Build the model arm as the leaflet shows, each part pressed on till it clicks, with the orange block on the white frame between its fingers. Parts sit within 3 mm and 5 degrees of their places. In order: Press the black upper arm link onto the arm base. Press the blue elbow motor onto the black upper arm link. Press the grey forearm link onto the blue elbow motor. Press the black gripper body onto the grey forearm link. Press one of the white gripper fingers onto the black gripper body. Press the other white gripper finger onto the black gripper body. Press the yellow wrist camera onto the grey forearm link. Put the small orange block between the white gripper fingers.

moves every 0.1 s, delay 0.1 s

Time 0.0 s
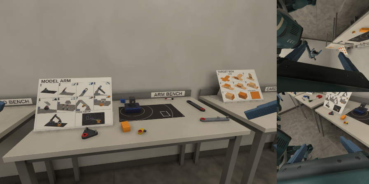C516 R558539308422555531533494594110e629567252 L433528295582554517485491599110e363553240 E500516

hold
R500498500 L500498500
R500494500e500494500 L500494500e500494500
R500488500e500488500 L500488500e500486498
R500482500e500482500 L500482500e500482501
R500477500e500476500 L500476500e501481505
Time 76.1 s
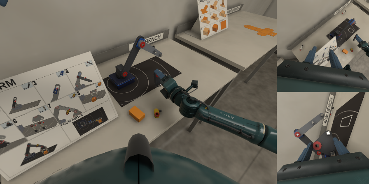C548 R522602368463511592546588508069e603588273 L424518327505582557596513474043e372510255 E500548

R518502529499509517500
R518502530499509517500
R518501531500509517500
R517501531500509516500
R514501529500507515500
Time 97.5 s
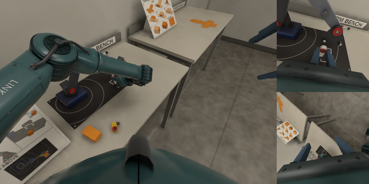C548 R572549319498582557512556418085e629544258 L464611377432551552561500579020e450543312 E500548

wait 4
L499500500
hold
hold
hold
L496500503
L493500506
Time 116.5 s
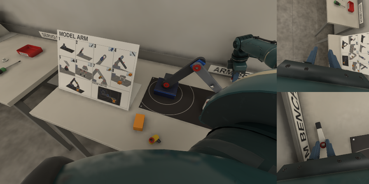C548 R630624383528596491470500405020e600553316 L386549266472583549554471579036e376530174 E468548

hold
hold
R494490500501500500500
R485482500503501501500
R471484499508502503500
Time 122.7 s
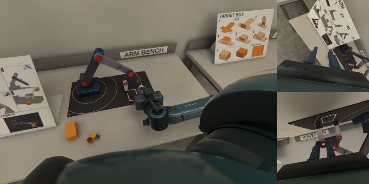C548 R500612353476531592403496476020e587580315 L386549266472583549554471579036e376530174 E468548

R495501511
R499500504500500500500
hold
hold
R500500501
hold
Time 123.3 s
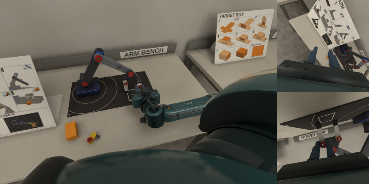C548 R498612357476530592403495476020e585582316 L386549266472583549554471579036e376530174 E468548

hold
hold
R499500505
R497499509500501500500
R497500509
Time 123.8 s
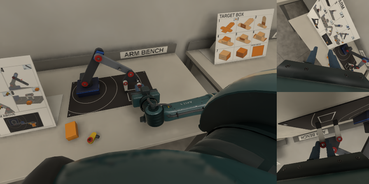C548 R498612359476530592403496476020e585582316 L386549266472583549554471579036e376530174 E468548

R498500507
R499500506
R499500505
R499500505
R499499504
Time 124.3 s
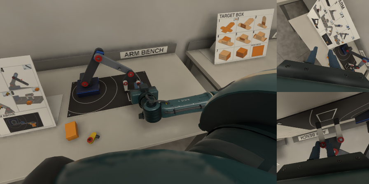C548 R497612362476530592403496477020e583582317 L386549266472583549554471579036e376530174 E468548

R499500504
R499500504
hold
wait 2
R499500501
R499500503
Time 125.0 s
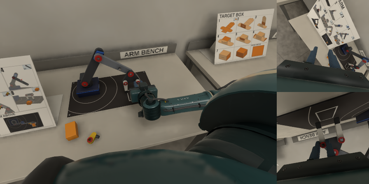C548 R496612364476530592403496477020e583582317 L386549266472583549554471579036e376530174 E468548

R499500505
R499500505
R499500505
R499500505
R499500506
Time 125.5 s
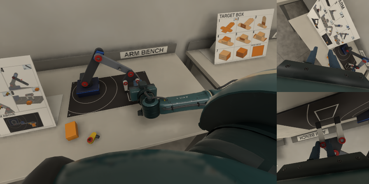C548 R495612366476530592403496476020e582582318 L386549266472583549554471579036e376530174 E468548

R498500508
R498500510
R498500511e497496505
R497500512
R497499513
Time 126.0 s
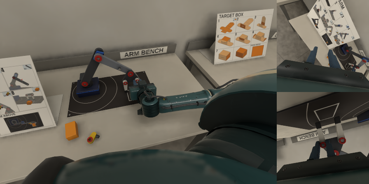C548 R495612367476530592403496476020e582581319 L386548266472583549554471579036e376530174 E468548

R499501501500500500500
R499500501
hold
R499500503
hold
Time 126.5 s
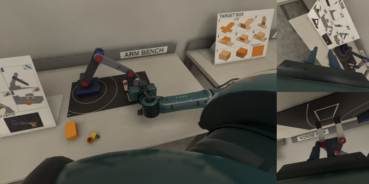C548 R495612366476530592403496477020e582581319 L386549266472583549554471579036e376530174 E468548

hold
R499499500
R500499497
R500500497
hold
hold
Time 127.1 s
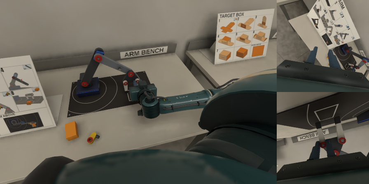C548 R496612365477530592403496477020e582581318 L386549266472583549554471579036e376530173 E468548

hold
R500500497
R500500496
R500500496
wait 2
R500500498500499500516
R500500499
R500500500501500500500
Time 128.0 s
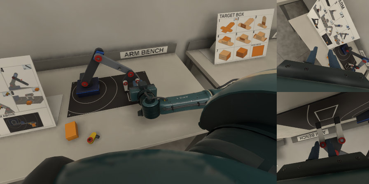C548 R496612365476530592403496476029e582581318 L386549266472583549554471579036e376530174 E468548

hold
hold
hold
R504496488 L500508507499496496512
R506491477499500500500 L502516514498492492500
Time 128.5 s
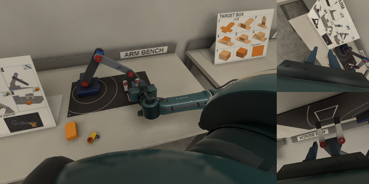C548 R496612365476529593403496476036e582582318 L386549266472583549553471580036e376530174 E468548

R504478481495499499500 L511521516497490489500
R502464492491498498500e507479510 L520523515497488488500
R499455503489496497500e505472514 L524523513497487487500
R497453509488495497500e503469515 L525522512497486487500
R496452511487495497500 L525521512497486488500
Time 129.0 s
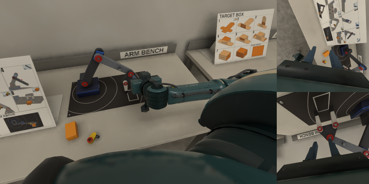C548 R497595359474543587404496473036e586574320 L394561274482590539527467590048e373524185 E468548

R496451511487495496500 L526521512498486488500
R498451509487495496500 L526521511498485488500
R501451506487495497500 L525521510498485489500
R507452498487495497500 L524521509498485489500e501494525
R514454489487495497500 L524522509499484489500
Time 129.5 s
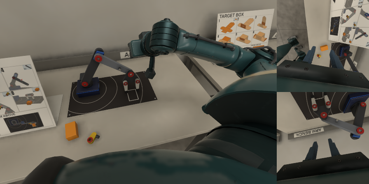C548 R497568364470563571407496464036e584560328 L408572281491595531494468595048e372519199 E468548

R521462479487495497500 L524521509499484490500
R525471471487495497500 L524521509499484490500
R525480470489495497500 L523521510500484490500
R522486472490496498500 L523521509501484491500
R518491477492497498500 L523521509501484491500
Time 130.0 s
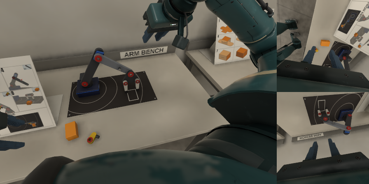C548 R509551351468578553410493457036e589549327 L420584286500596529460473588048e372519213 E468548

R515494482494498499500 L523521509501483490500e503505522
R508497490496499499500e509493494 L522521509501483490500
Re501496499 L522520509502484491500
R500501500 L521520509503484491500
L521521509503483491500
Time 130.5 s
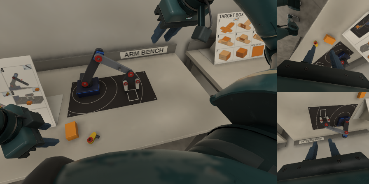C548 R514549345469583546411491455036e594545324 L432596292506594533432480570048e374523226 E468548

L521520509502483490500
L520520509503484490500
L519520509503485490500
L518520508503485490500
L514519508502486491500
